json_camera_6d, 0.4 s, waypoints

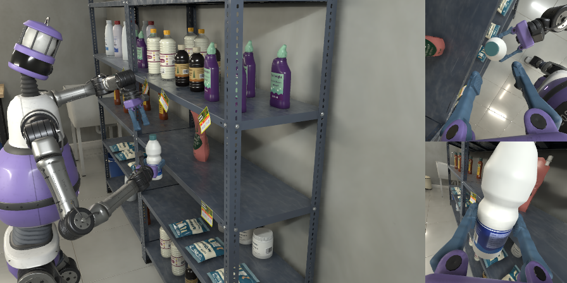R -262 94 1787, 15 -31 94, 99 4 -15, 64. L -311 -74 1751, 28 93 24, -36 34 -87, 60. Camera 729, -1 -95 -31
{"right": {"position": [-0.262, 0.094, 1.787], "rotation": [-0.009, -0.948, -0.317, 0.988, 0.040, -0.146], "gripper": 0.064}, "left": {"position": [-0.311, -0.074, 1.751], "rotation": [0.888, -0.159, -0.431, -0.361, 0.339, -0.869], "gripper": 0.060}}

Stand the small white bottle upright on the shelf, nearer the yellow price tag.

{"right": {"position": [-0.169, 0.075, 1.767], "rotation": [-0.018, -0.946, -0.324, 0.949, 0.086, -0.304], "gripper": 0.054}, "left": {"position": [-0.326, -0.088, 1.758], "rotation": [0.782, -0.392, -0.484, -0.343, 0.377, -0.860], "gripper": 0.060}}
